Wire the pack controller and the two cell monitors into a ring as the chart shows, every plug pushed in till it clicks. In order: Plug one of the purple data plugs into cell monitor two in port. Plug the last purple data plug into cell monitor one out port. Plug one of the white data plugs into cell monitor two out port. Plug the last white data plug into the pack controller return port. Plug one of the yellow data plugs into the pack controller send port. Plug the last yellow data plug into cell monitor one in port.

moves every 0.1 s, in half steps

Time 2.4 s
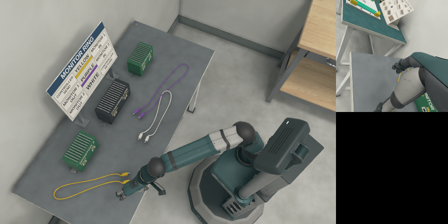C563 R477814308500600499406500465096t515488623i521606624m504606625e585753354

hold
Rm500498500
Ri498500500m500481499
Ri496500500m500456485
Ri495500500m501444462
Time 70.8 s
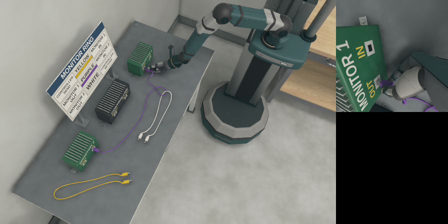C563 R484853500403501475496598519002t520536625i516560625m507545563e576745508

R499500504
R499500504500502500500
R496498502
R494498503
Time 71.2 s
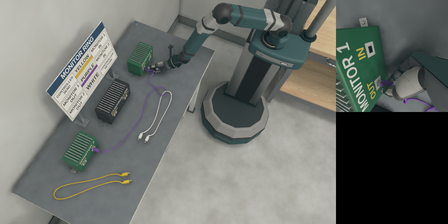C563 R484853500403501476496598519002t519536625i516560625m507545563e576745508

hold
hold
hold
Rt497507498i501494498m499498510
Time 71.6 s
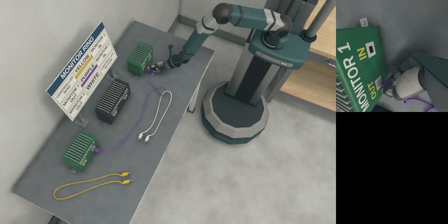C563 R484853500403501476497598519002t519536625i516560625m507545564e576745508

Rt497514495i502487496m499498508
Rt499522491i504479492m500499503
Rt501528488i505473488m500500497
R494498501t502530486i506470485
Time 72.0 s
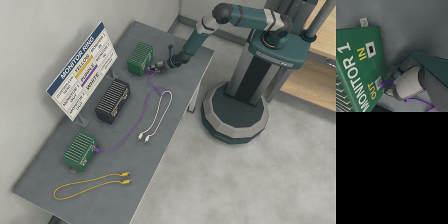C563 R484853501403501476497598519000t517538624i516560626m506543568e576745508

R492496503i505468484m500500497
R491494505t503530485m500500497
R487494506m500500497
R485494506i506469485
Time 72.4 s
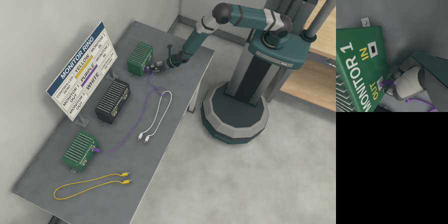C563 R483853501403502476497598519000t518538624i516560625m506543565e576746508

R487492506t503529486m500501498
R483492506
R481492506500502502500
R479492507
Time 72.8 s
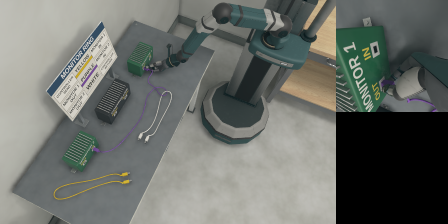C563 R482852502403502477498598519000t518538624i515561626m507544563e575746509

R481492506
R481490508
R477492509
Rt502530485m500501499
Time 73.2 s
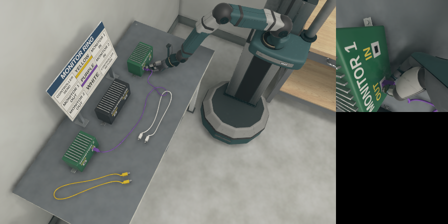C563 R481852502403503477498598519000t517538624i515561626m507544563e575746509

hold
R479492509
hold
Rt503527487i506471486
R488494503t502522491i505476490
R496498500t501518493i504479492
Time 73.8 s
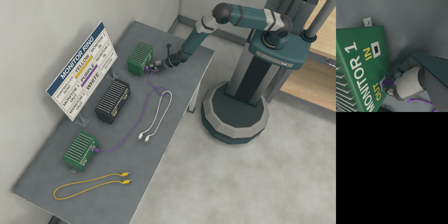C563 R481852502403502477498598519000t516539624i515561626m507545562e575746509

R502500500t501516494i504481493
R506500499500500502500t500514495i503483494
R506500499t500513495i502485495
Ri502486495
R506500497t499512496
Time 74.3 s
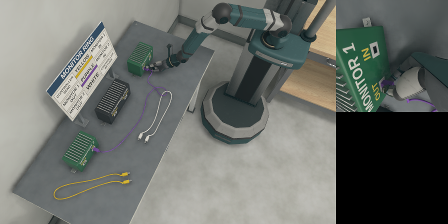C563 R482852501403501477497598519001t518537624i516561626m507545562e575746509

Ri502487496
Rt498511496
Ri501488496
Rt498508497i501491497
Rt500503499i501497499
R506500499t500499500i500501500
Rt500497500i500503500
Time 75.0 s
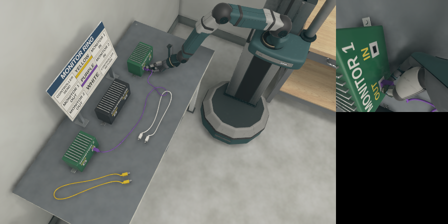C563 R482852501403501477496598519002t518536624i516562626m507545562e575746508

R504500500500500500500t500495500i500505500
Rt499488500i500508500m500499505
Rt498491500i500504500m500500505
Rm500500506
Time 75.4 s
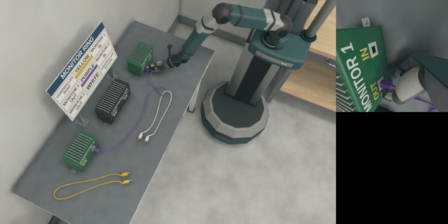C563 R483853501403501476497598519013t517529625i516568626m507545565e576746508

Rm500500506
Rt499500500m500500504
Rt499500500
Rm500500502
R500500502
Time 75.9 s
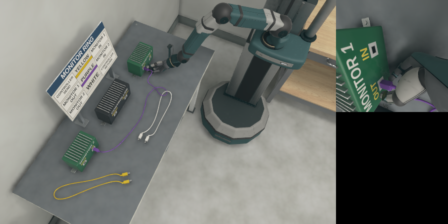C563 R483853501403501477496598519016t516526624i516569626m507545571e575746508

R509498511500502498500
R521496522501502494500m500499501
R532490528507500491500
R542484531515494488500m500499501
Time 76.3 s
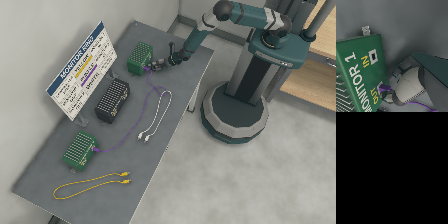C563 R487852505403505477500598521016t515526624i516569626m507544573e577742510

R546474527525484489500
R545468519535474490500
R537468509541466493500
R530468498546460496500
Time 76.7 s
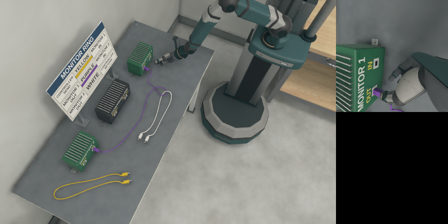C563 R496847509408518466503591541015t515526624i516569626m507543574e581731513

R525468493544458499500
R523470493540460499500
R519474494534466500500
R515480494526474501500
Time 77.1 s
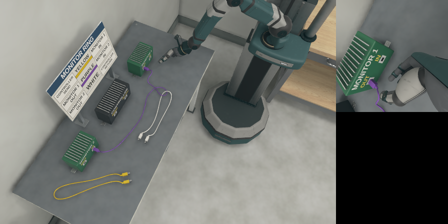C563 R502840507423534447485572568015t515526624i516569626m507543574e586723514

R507490495514486500500
hold
R500498498
hold
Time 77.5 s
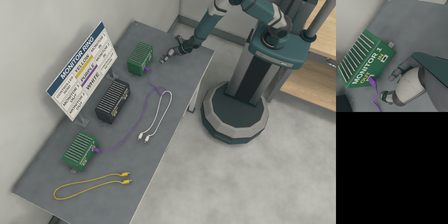C563 R504839506426538444481568571015t515526624i516569626m507543574e587722514

R500498498502498502500
R504496485511488505500
R510494469521474507500
R516492452531462510500
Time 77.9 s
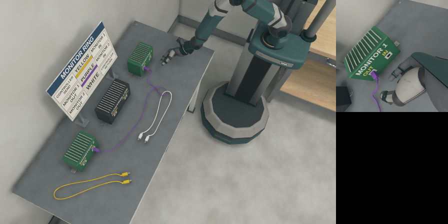C563 R505838502432541439468558575015t515526624i516569626m507543574e587721513

R521492441540454513500
R522494433546448516500
R523496429549446520500
R523496427547450520500
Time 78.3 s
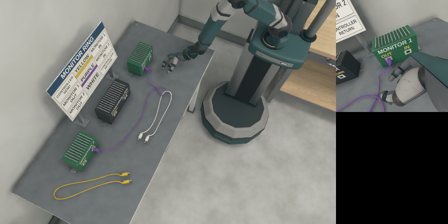C563 R511837487451557434434525570015t515526624i516569626m507543574e588721508

R524496431543454519500
R519494441536462518500
R514496454528470513500
R509498473515484506500
